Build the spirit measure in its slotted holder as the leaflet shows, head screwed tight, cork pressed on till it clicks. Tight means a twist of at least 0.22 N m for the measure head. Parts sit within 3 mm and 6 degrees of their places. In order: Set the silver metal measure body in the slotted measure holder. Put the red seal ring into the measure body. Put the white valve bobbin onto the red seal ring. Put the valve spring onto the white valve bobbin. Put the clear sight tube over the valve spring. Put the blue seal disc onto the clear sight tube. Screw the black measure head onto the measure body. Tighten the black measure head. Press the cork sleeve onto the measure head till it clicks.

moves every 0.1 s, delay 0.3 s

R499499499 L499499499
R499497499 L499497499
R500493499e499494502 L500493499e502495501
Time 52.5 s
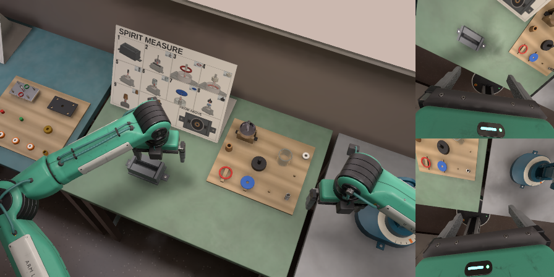C563 R579757331500600500600500494110e651717276 L466770370499600499600501495110e388726321

R500487499e499488501 L500487499e502488501
R499482498e499483502 L500482498e501484501
R499477498e499480502 L499477498e501481501
R499473499e499478502 L499474499e502478501
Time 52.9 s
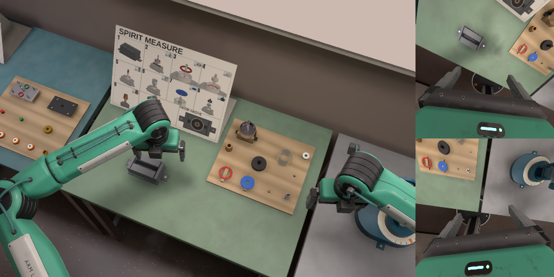C563 R579753331500600500600500494110e651714276 L466766370499600499600501495110e388724321

R500476499e499479502 L499476499e502479501
R499479499e499480502 L500479499e502480501
R499481499e499481502 L500481499e501482501
R499481499e499481502 L499481499e501483501
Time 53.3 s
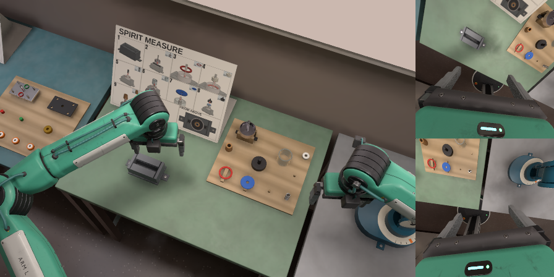C563 R579743331500600500600500494110e651705276 L466756370499600499600501495110e388715321

R500479499e499481502 L499479498e501482501
R500479498e499481502 L499479498e501481501
R499480498e500481502 L500480499e501481501
R499480499e499479502 L500480499e501480501
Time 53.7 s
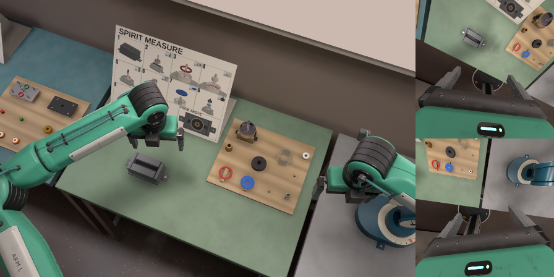C563 R579734331500600500600500494110e651697276 L466748370499600499600501495110e388707321

R499479499e499479502 L499479499e502480501
R499478499e499480502 L499478499e501481501
R499478498e499480502 L499478499e501481501
R500479499e499480502 L499480498e501481501
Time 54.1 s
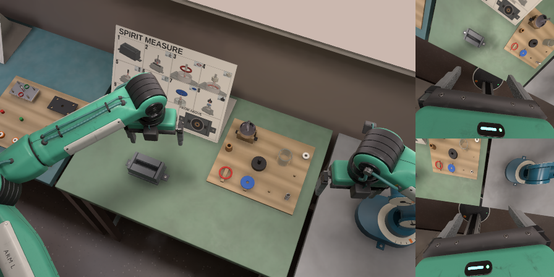C563 R579727331500600500600500494110e651688276 L466740370499600499600501495110e388698321

R500480499e499480502 L500480498e501481501
R499480499e499480502 L500480499e502481501
R499481498e499481502 L500480499e502481501
R499481498e499482502 L499482499e501482501
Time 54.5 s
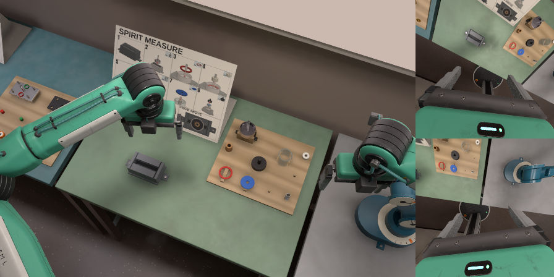C563 R579718331500600500600500494110e651680276 L466731370499600499600501495110e388690321

R500485499e500483502 L499485499e501484501
R500490499e500487502 L499490498e501489501
hold
hold
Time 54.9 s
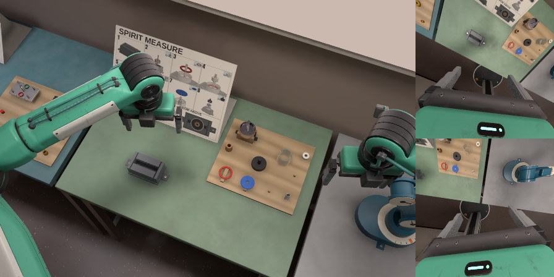C563 R579711331500600500600500494110e651672276 L466724370499600499600501495110e388682321

R499499499
hold
hold
B502502500
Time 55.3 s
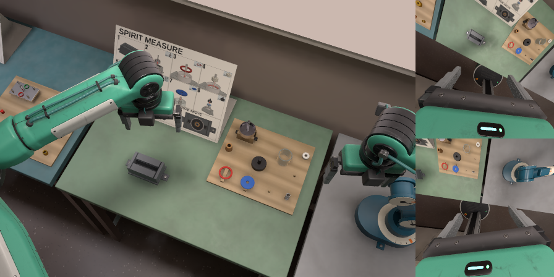C563 R579711331500600500600500494110e652671276 L466724370499600499600501495110e388680321

B508510500
B517522500
B526533500
B532540501
L494502503 B535544501
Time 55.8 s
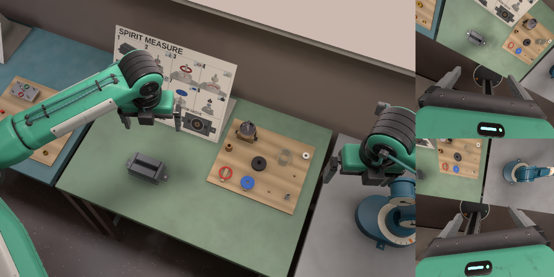C563 R578711332499600500600501494110e647670280 L465723371499600500600501495110e384680325

B535543501
B530537500
B522527500
B511515500
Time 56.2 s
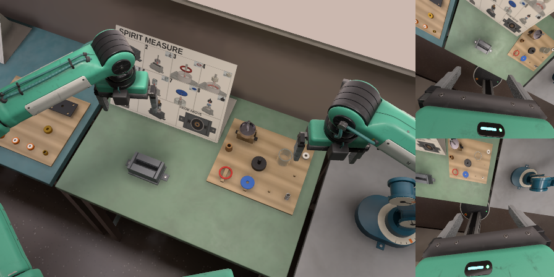C563 R559711349500600500600500495110e630670295 L446724387499600499600501495110e367681339

hold
hold
hold
hold
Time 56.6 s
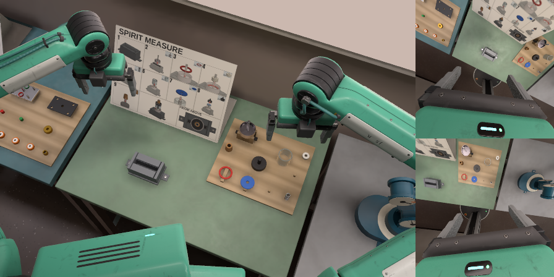C563 R549711357500600500600500495110e623671300 L436724395500600499600500495110e359680346

hold
hold
hold
hold
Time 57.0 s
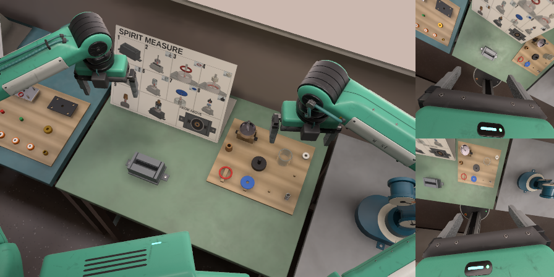C563 R551711355500600500600500495110e623671301 L438724394499600499600501495110e360680346

hold
hold
R497509507500502500465 L488500500
R495519514500503500500 L476500501
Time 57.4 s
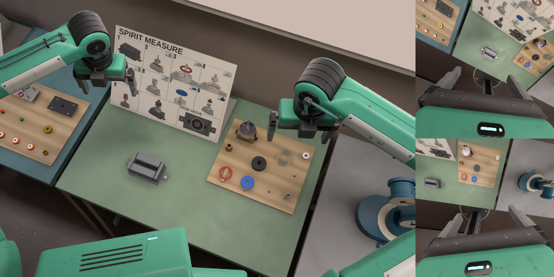C563 R550710356500600500600500495110e623671301 L437724394499600499600501495110e359680346

R492530522500504500500 L462500503
R490538527500504500500 L453499503
R489543530500504500500e487510527 L448499503e471504478
R490543531501504500500e485510527 L448499503e472503477
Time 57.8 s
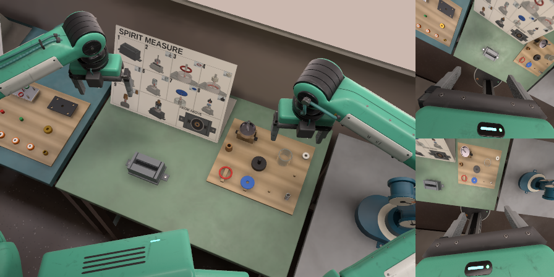C563 R550716360500600500600500492075e622673305 L431724395499600499600501495110e354682342

R491544531501505500500e484512527 L448499503e475504478
R491545531501505500500 L448499503501500500500e477505478
R491544532501505500500 L449499503
R491544532501504500500 L449499503
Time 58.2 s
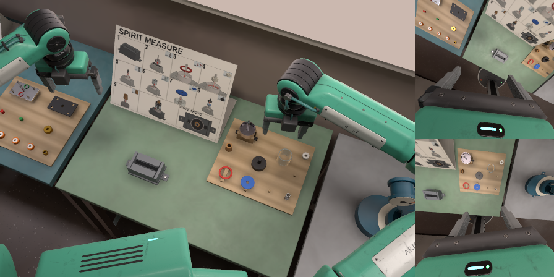C563 R545734373500600499599500486075e616677316 L410724396500600499600500495110e342683332

R491544532501504500500 L453499502
R491544532501505500500 L459499502
R491544532501505500500 L470499501500500500500
R491544532501504500500e473521526 L481499500
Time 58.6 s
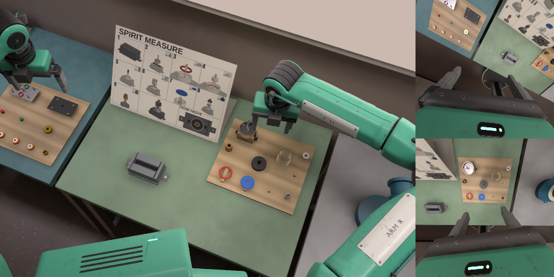C563 R541753387500600499598500479075e608685327 L388724397500600500600500495110e333686322

R491544532501504501500e471521525 L491499499
R492544532501505501500 Le501497501
R492545531501505500500 L501498499
R492544528501504500500
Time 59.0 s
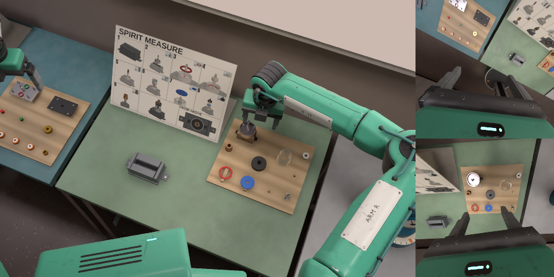C563 R536775402500600499596500472075e597693337 L376724398500600500600500495110e330688319

R494543521501504500500
R496537515501505500500
R498528508501504500500
R500519503501502500500
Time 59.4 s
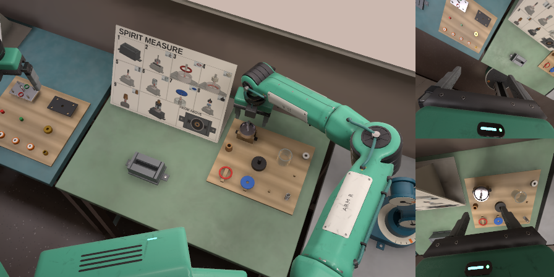C563 R533791413500600499594500466075e585705345 L376724398500600500600500495110e330686318

R502508500501501500500
R501502499
hold
hold
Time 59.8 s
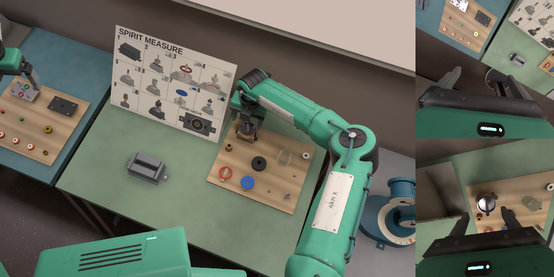C563 R532803417500600499593499462075e580710346 L376724398500600500600500495110e330686318

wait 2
R501498498 L502498497
hold
R501498498
L501498499
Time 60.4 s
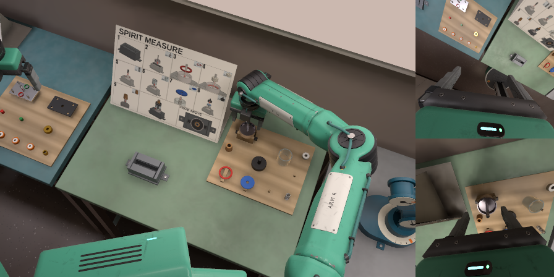C563 R532803417500600500592500462075e580710346 L376724398500600500600500495110e330686318

hold
R502501499
R504510498
R506519497
R505524498
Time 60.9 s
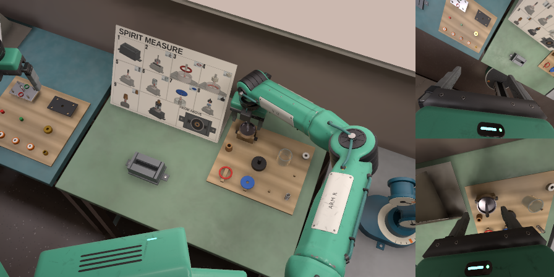C563 R532802417500600500592500462075e581710346 L376724398500600500600500495110e330686318

R503523499
R501518498
R501511499
hold
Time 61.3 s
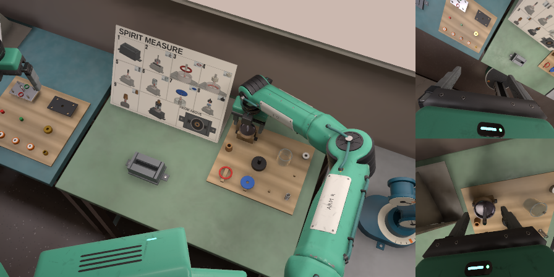C563 R534811417500600500592500462075e579716346 L376723398500600500600500495110e330686318

hold
hold
hold
R501499499500501500470
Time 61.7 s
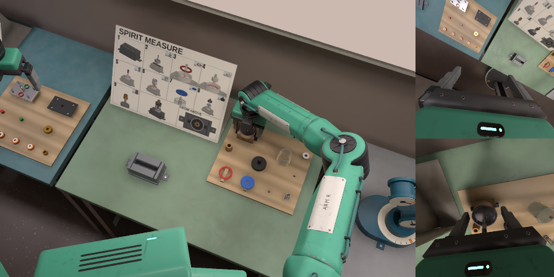C563 R534815417500600500592500462075e578718346 L376724398500600500600500495110e330686318

hold
hold
hold
R500498498
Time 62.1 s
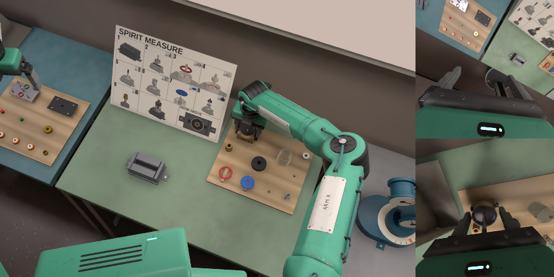C563 R534815417500600500592499461054e578718346 L376724398500600500600500495110e330686318

R500491498
R500481499
R498468498
R492463495
R476470490
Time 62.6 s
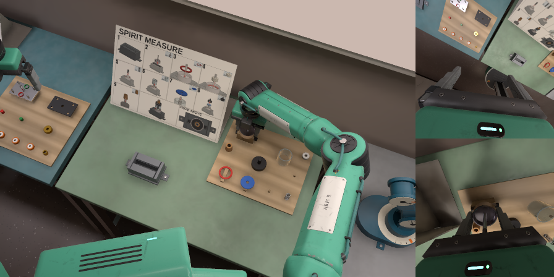C563 R534813416501600500592499461054e579716346 L376724398500600500600500495110e330686318

R461484485500499500500
R452494483
R450498482
R450500481
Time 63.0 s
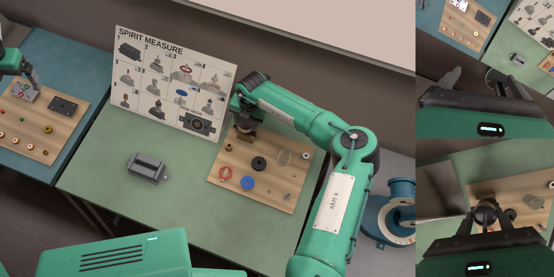C563 R525800413501600500592500462054e579709347 L376723398500600500600500495110e330686318

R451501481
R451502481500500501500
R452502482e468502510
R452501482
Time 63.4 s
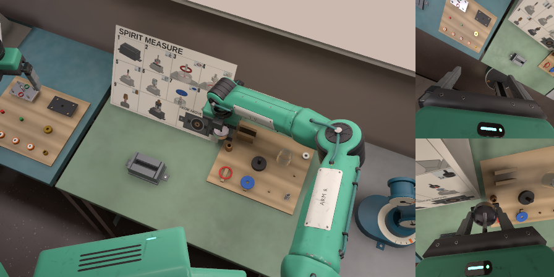C563 R506800406501600500592499462054e569710351 L376724398500600500600500495110e330686318

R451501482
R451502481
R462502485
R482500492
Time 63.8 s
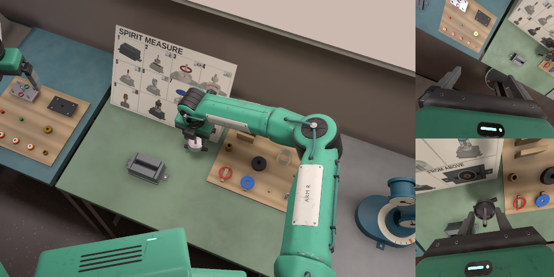C563 R482802398500600500592500462045e556710354 L376724398500600500600500495110e330686318

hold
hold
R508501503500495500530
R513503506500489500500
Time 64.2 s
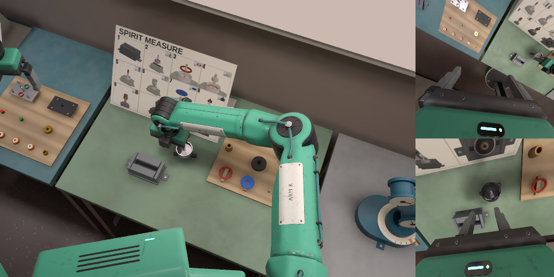C563 R472802394500600500592500462045e549712355 L376724398500600500600500495110e330686318

R519506510500486500500
R520508511500486500500
R516508508500488500500
R509507503500491501500
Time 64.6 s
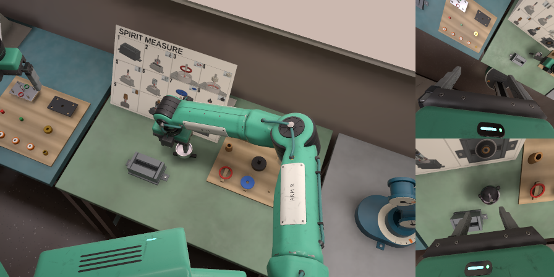C563 R477804397500600500597500474075e551712355 L376724398500600500600500495110e330686318

R503504500
R501501499
hold
hold
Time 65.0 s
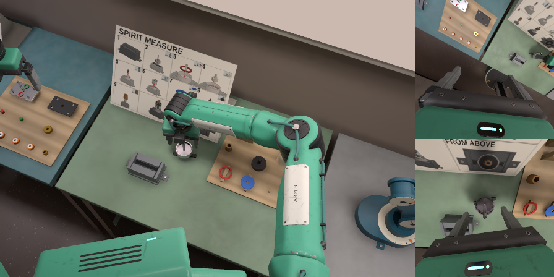C563 R481807400500600499599500487075e553715354 L376724398500600500600500495110e330686318

R501509499
R501518499
R501523498
R500520499501500500500
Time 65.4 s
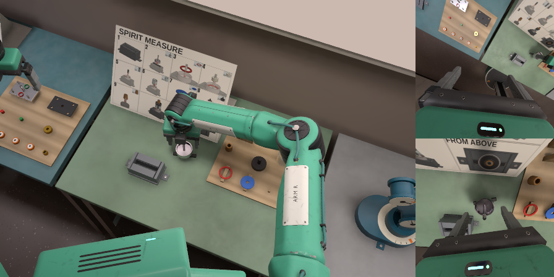C563 R481808400500600500599500487075e553715354 L376724398500600500600500495110e330686318

R501515499
R501509499
R501504499
hold
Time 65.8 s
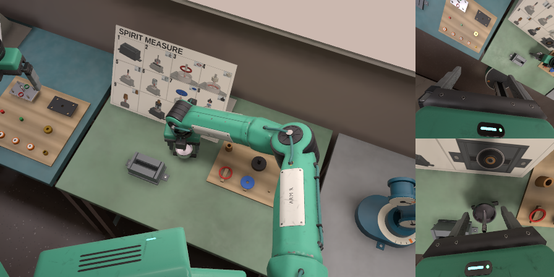C563 R481817400500600500599500487075e550721353 L376724398500600500600500495110e330686318

hold
R501499498500500500470
hold
R501499499
hold
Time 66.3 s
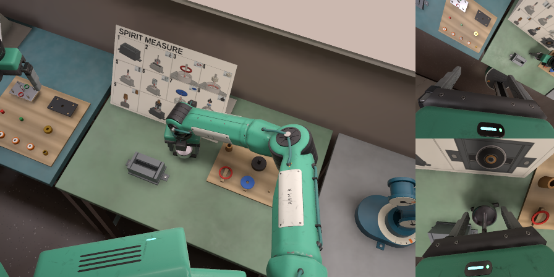C563 R481819400500600500599500487066e550722353 L376724398500600500600500495110e330686318

R501497499
R501490499
R500480499
R499468498
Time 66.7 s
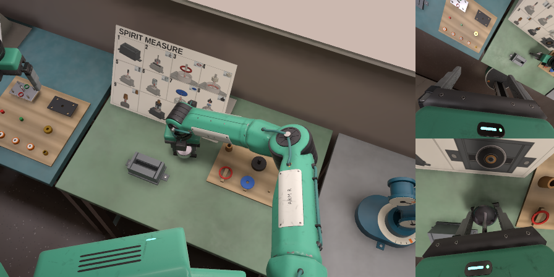C563 R481819400500600500599500487054e550722353 L376724398500600500600500495110e330686318

R495461496
R480468489500504500500
R463481482500508500500
R454492478500510500500
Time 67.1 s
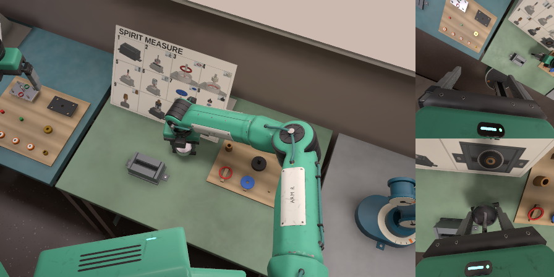C563 R480809400500600500599500487054e553715354 L376724398500600500600500495110e330686318

R453497478500510500500
R458501480500510500500
R465502483500510500500
R476502487500508501500
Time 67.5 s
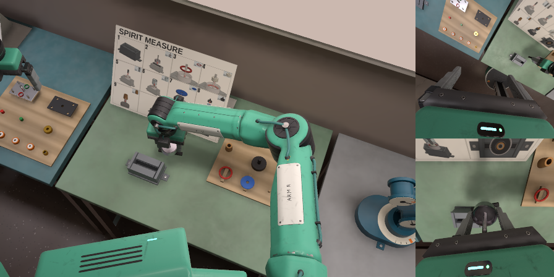C563 R462802391500600500597500474054e541713356 L376724398500600500600500495110e330686318

R485501491500506501500e482502500
R493500495
hold
hold
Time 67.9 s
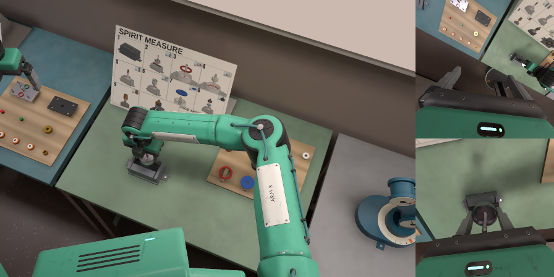C563 R451804386500600500593500462054e532715355 L376724398500600500600500495110e331686319

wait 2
R501499499
R501500499
R501502500
R501505500
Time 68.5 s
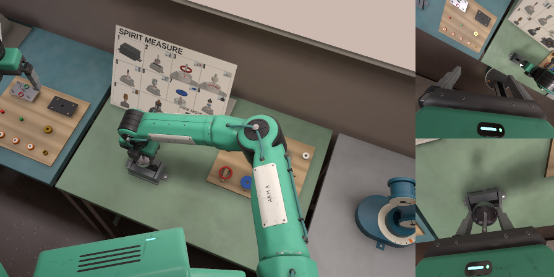C563 R450804386500600500592500462054e531714355 L376724398500600500600500495110e331686318

R501507500
R501510499
R501514499
R501517499
